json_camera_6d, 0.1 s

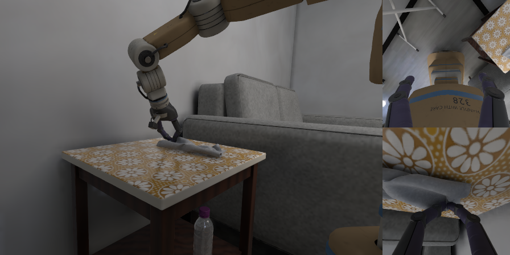R -68 38 733, 19 75 63, -93 -7 36, 0, tips 0 -7 148, 0 8 149. L 101 -276 85, -3 99 11, -9 -12 99, 126, tips 0 75 146, 0 -74 147. Camera 650, 3 -99 -11
{"right": {"position": [-0.068, 0.038, 0.733], "rotation": [-0.318, 0.656, -0.684, -0.929, -0.070, 0.364], "gripper": 0.000, "thumb": [0.000, -0.007, 0.148], "index": [0.000, 0.008, 0.149]}, "left": {"position": [0.101, -0.276, 0.085], "rotation": [-0.996, -0.020, -0.092, -0.089, -0.115, 0.989], "gripper": 0.126, "thumb": [0.000, 0.075, 0.146], "index": [0.000, -0.074, 0.147]}}

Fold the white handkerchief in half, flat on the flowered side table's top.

{"right": {"position": [-0.068, 0.037, 0.736], "rotation": [-0.318, 0.657, -0.684, -0.929, -0.072, 0.364], "gripper": 0.000, "thumb": [0.000, 0.003, 0.144], "index": [0.000, -0.006, 0.143]}, "left": {"position": [0.101, -0.276, 0.085], "rotation": [-0.996, -0.020, -0.092, -0.089, -0.115, 0.989], "gripper": 0.126, "thumb": [0.000, 0.075, 0.146], "index": [0.000, -0.074, 0.147]}}
